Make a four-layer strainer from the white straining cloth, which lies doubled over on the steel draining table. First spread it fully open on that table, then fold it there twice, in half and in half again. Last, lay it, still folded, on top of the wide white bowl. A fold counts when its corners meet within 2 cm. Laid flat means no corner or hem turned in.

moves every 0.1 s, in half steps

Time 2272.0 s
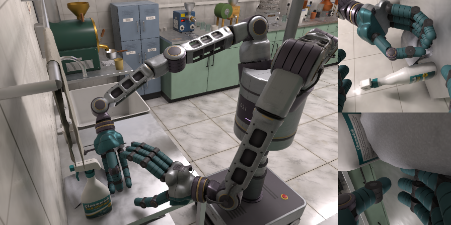C531 R449696430528571435488569571013t500478731i537524736m500519734r463519734e510600551 L469671417409516538508598479202t500617732i537386735m500386735r463386735e590555411

R509486511
R512484513i500499499
R514486517i500496499
R516488524i500495499e487498536
R515486532
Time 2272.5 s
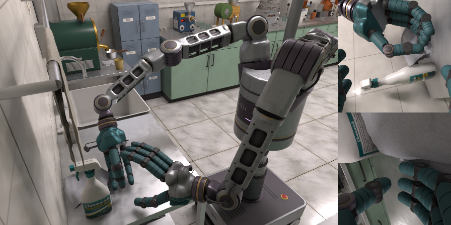C531 R451694433528571435488569571013t500478731i537521735m500519734r463519734e505595561 L469671417409516538508598479202t500617732i537386735m500386735r463386735e590555411

R517486541
R518484553
R522482567
R522482572
R515488550
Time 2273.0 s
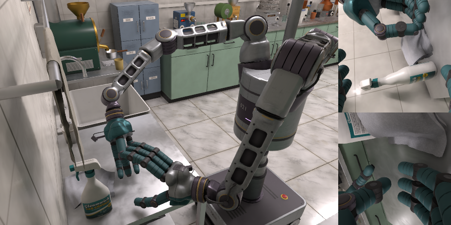C531 R456691448527571435488570571013t500478731i537519735m500519734r463519734e499587583 L469671417409515538508598479202t500617732i537386735m500386735r463386735e590556411

R506494521
hold
R501498498 L502498501
R503496503498500499500
R504494514494506500500
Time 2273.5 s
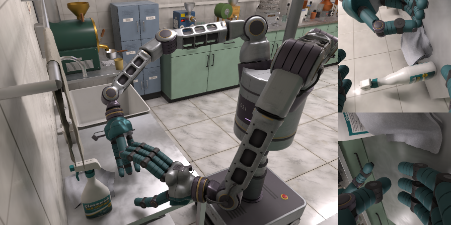C531 R456691449528570434489570570013t500478731i537519735m500519734r463519734e499587585 L469671417409516538508598479202t500617732i537386735m500386735r463386735e590555411

R505496525487514502500
R504496532485518503500 L500494503
R505496534485518503500
R505494531483516501500e507532577 L500496503
R506496529484516500500e509542572
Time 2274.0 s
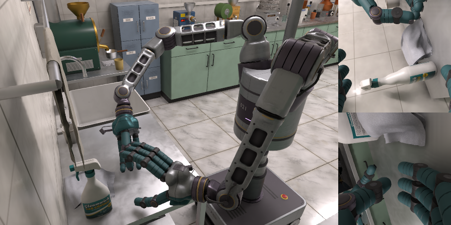C531 R457691455515562423497578562013t500478731i537519735m500519734r463519734e499588605 L469671417409516538508598479202t500617732i537386735m500386735r463386735e590555411

R506496529484516500500
R506496529483516501500
R506496529483516501500
R506498527484516500500
R506498527484516500500
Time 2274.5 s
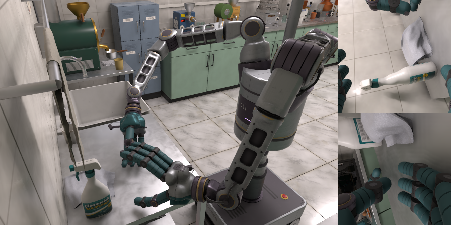C531 R457691462501552414505586552013t500478731i537519735m500519734r463519734e503595624 L469671417409516538508598479202t500617732i537386735m500386735r463386735e590556411

R506498527483518501500
R505496528483518501500
R509498526483516501500
R506496527483516501500
R507498525483516501500
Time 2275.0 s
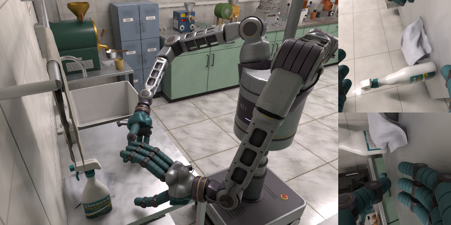C531 R458690469486540409511592538013t500478731i537519735m500519734r463519734e511609640 L469671417409516538508598479202t500617732i537386735m500386735r463386735e590556411

R506498527483516501500
R506498524483516501500
R505496515489510501500
hold
hold
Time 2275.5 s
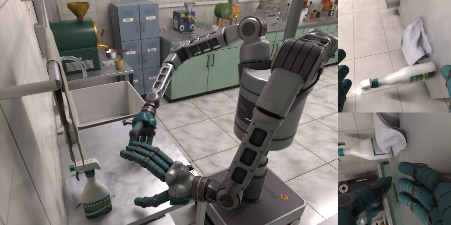C531 R458690472477532408513595529013t500478731i537519735m500519734r463519734e521623648 L469671417409516538508597479202t500617732i537386735m500386735r463386735e590556411

hold
hold
hold
L485496514
L466496526
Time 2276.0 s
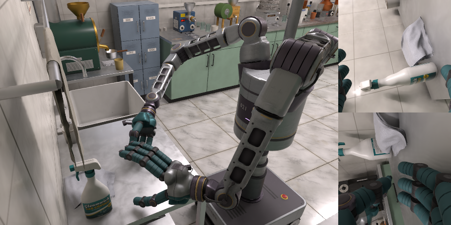C531 R458690472478531408513595529013t500478731i537519735m500519734r463519734e521623648 L467671419409515538508598479202t500617732i537386735m500386735r463386735e589556412

R502498501 L447498536
L443500535
L441500534
L443500530
L444500525
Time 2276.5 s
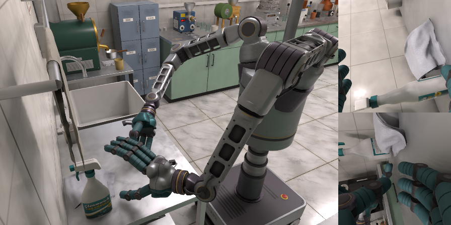C531 R458690472478532408513595529013t500478731i537519735m500519734r463519734e521623648 L452672427409515539508598480202t500617732i537386735m500386735r463386735e582560417

L448500524
L456500517
L464502511
R503496500 L473502506
L482500503
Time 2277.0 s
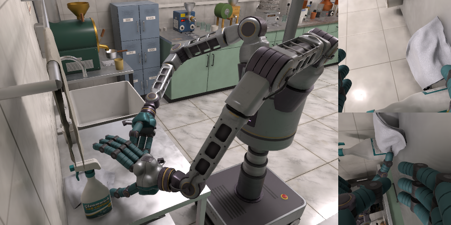C531 R458690473478532408513595529013t500478731i537519735m500519734r463519734e521623648 L441673431409516539508598479202t500617732i537386735m500386735r463386735e576564421

L487498499
L489496498
L491496498
L494496498
L494496498
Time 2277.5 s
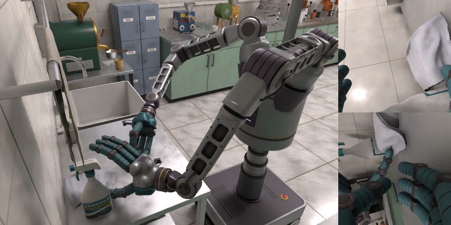C531 R458690472478532408513595529013t500478731i537519735m500519734r463519734e521623648 L438673430409516538508598479202t500617732i537386735m500386735r463386735e575566423

L494496498
L496492499
L497490500
L497486500
R502496501 L500486500
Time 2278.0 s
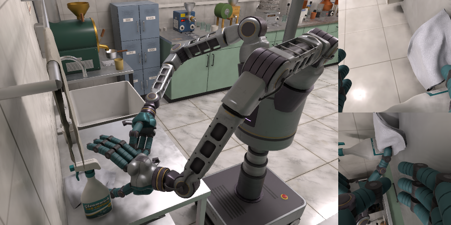C531 R458690472478531408513595529013t500478731i537519735m500519734r463519734e521623648 L436672430409516538508598479202t500617732i537386735m500386735r463386735e575566423

L503486500
L503486500
L502486501
L502486501
hold
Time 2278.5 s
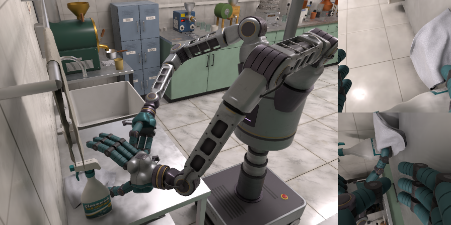C531 R458690472478531408513595529013t500478731i537519735m500519734r463519734e521623648 L436669429409516538508597479202t500617732i537386735m500386735r463386735e575563423

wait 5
L503496500
hold
hold
L503496500
hold
L503494500
L500492500
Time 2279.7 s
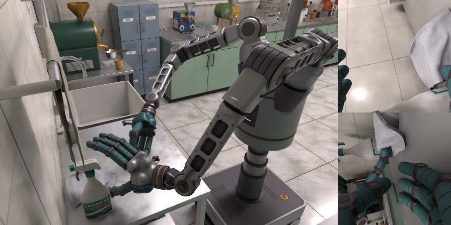C531 R458690472478531408513595529013t500478731i537519735m500519734r463519734e521623648 L437669429409516538508597479202t500617732i537386735m500386735r463386735e575563423

L500490500
L500488500
L500488500
L500488500
L500488500
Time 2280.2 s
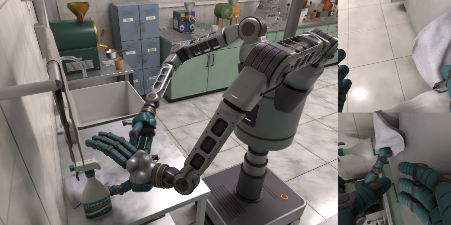C531 R458690472478531408513595529013t500478731i537519735m500519734r463519734e521623648 L436668429409516538508597479202t500617732i537386735m500386735r463386735e575562423

hold
L503494500
hold
hold
L500496500
L497494500
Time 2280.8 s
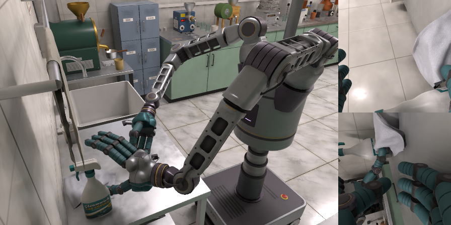C531 R458690472478531408513595529013t500478731i537519735m500519734r463519734e521623648 L436667429409516538508597479202t500617732i537386735m500386735r463386735e575561423

L497494500
L496494499
L496496499
L496496499
hold
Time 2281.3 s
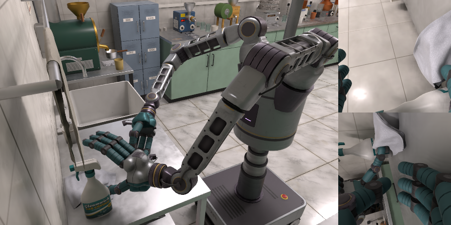C531 R458690472478532408513595529013t500478731i537519735m500519734r463519734e521623648 L434666428409516538508598479202t500617732i537386735m500386735r463386735e574562424

hold
hold
L502500501
L502504501
L502508501
L503506500
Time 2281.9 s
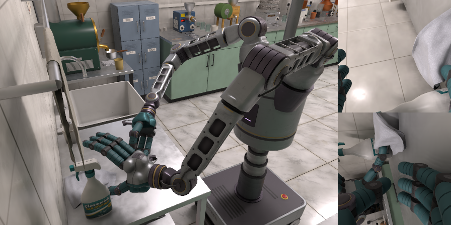C531 R458690472478532408513595529013t500478731i537519735m500519734r463519734e521623648 L434668429409516538508597479202t500617732i537386735m500386735r463386735e574563424

L503504500
L503504500
L503506503
L504506501
L504504501
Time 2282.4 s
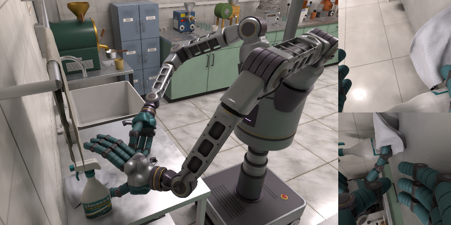C531 R458690472478532408513595529013t500478731i537519735m500519734r463519734e521623648 L434671428409516538508597479202t500617732i537386735m500386735r463386735e574566424

L504504501
L503506503
L503504503
hold
hold
hold
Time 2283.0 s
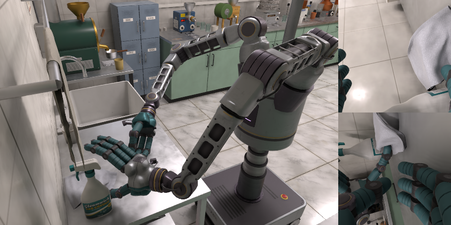C531 R458690472478531408513595529013t500478731i537519735m500519734r463519734e521623648 L434672429409516538508597479202t500617732i537386735m500386735r463386735e574567424

L504496501
L509498502
L513496503
L515496505
L515494505
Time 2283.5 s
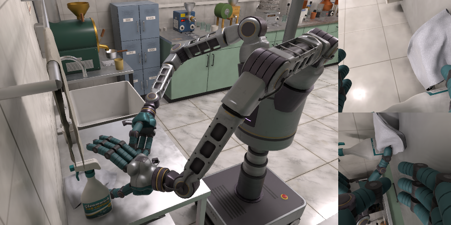C531 R458690472478531408513595529013t500478731i537519735m500519734r463519734e521623648 L436672429409516537508597479202t500617732i537386735m500386735r463386735e574566423

L516496503
L517494502
L520494501
L524494500
L528496498
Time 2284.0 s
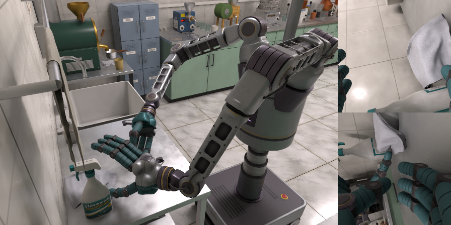C531 R458690472478531408513595529013t500478731i537519735m500519734r463519734e521623648 L441672429409516537508597479202t500617732i537386735m500386735r463386735e576563422

L535494493
L542494489
L550492482
L558492479
L565494474
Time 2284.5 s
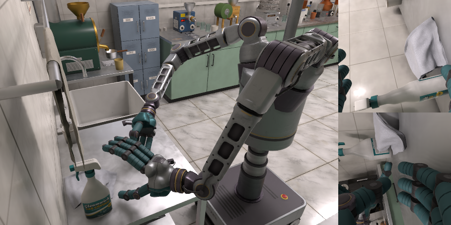C531 R458690472478531408513595529013t500478731i537519735m500519734r463519734e521623648 L453671425408516537509597479202t500617732i537386735m500386735r463386735e582559417

L570494468
L566496470
L560496470
L547496477
L534498482
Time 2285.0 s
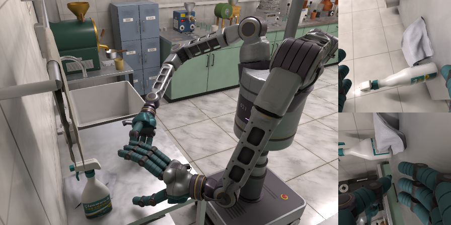C531 R458690472478531408513595529013t500478731i537519735m500519734r463519734e521623648 L468671418409516537509597479202t500617732i537386735m500386735r463386735e589555412

L519496490
hold
hold
hold
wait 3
L500498503
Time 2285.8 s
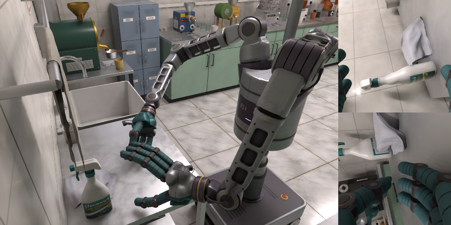C531 R458690472478532408513595529013t500478731i537519735m500519734r463519734e521623648 L470671417409516538508597479202t500617732i537386735m500386735r463386735e590556411

hold
L500496503
hold
hold
R497484521503502500500t500494500i500506500m500506500r500507500 L518488500498496499500
R493470542506504500500t500488500i500512500m500512500r500512500 L534478498498494496500
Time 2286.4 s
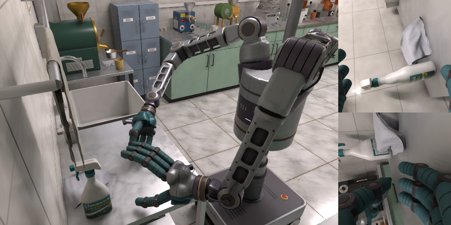C531 R457689475476533408514594530018t500475731i537522735m500522734r463522734e521622649 L471670417408517536509597479202t500617732i537386735m500386735r463386735e591554411

R491462553508504499500t500483500i500517500m500517500r500517500 L544472495498492496500
R492464552508504499500t500481500i500518500m500518500r500518500 L544472498500494494500
R489466549508504499500t500481500i500518500m500518500r500518500 L542476497500494494500
R489466549508502497500t500481500i500518500m500518500r500518500 L539476494498494496500
R489464549508502497500t500481500i500519500m500519500r500518500 L539476494498494496500
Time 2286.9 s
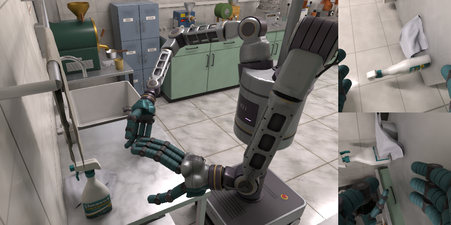C531 R455681489473540412516592536072t500449732i537549735m500549734r463549734e518601658 L482664415407522528516596478202t500617732i537386735m500386735r463386735e597541410

R492464549508502499500t500481500i500519500m500519500r500518500 L541474496500496497500
R492466549508504499500t500481500i500519500m500519500r500519500 L542474497501496496500
R491466550508504499500t500484500i500515500m500515500r500515500 L541476496500494494500
R489464549508504499500 L539474494498494496500
R491464550510504498500 L539476497498494496500e512466508
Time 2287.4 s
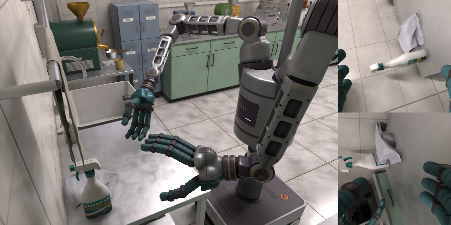C531 R452672502470546417519589542118t500426732i537572735m500572735r463571734e518580664 L492658413406526522521595479202t500617732i537386735m500386735r463386735e603530411

R492466549510502498500r500502500 L541476496498494496500
R489466549508502499500 L539474497498494496500
R489466549507504498500 L541476496500494494500
R491464550507504498500 L539474497500494497500
R491464550508504499500 L539474497500496497500
